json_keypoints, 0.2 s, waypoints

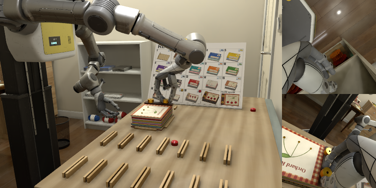R 642 -45 924, 1 -1 -100, -98 20 -1, 16, tips 16 34 134, 26 67 134, 7 66 135, -11 47 60. L 275 232 752, 94 0 -34, 34 1 94, 14, tips 16 -36 134, 25 -66 136, 6 -66 135, -11 -67 131. Base. Camera 916 -981 1198, -36 90 -25, 93 37 -4
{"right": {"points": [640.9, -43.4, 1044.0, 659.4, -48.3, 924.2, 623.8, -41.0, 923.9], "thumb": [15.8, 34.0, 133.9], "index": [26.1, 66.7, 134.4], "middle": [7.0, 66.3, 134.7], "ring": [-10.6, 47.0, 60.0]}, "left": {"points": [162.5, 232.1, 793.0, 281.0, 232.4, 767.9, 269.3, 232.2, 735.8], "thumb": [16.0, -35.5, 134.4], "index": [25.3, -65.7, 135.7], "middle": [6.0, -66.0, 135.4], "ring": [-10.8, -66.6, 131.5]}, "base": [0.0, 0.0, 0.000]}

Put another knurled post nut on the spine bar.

{"right": {"points": [641.6, -44.1, 1044.0, 650.2, -51.5, 924.0, 633.1, -37.8, 924.0], "thumb": [13.8, 51.0, 128.9], "index": [24.9, 61.3, 132.8], "middle": [6.8, 60.2, 132.2], "ring": [-10.6, 46.4, 60.1]}, "left": {"points": [162.5, 231.2, 792.6, 281.3, 232.1, 768.2, 269.5, 231.8, 735.4], "thumb": [15.4, -34.7, 134.4], "middle": [5.9, -65.0, 135.5]}, "base": [-0.7, 0.4, 0.000]}
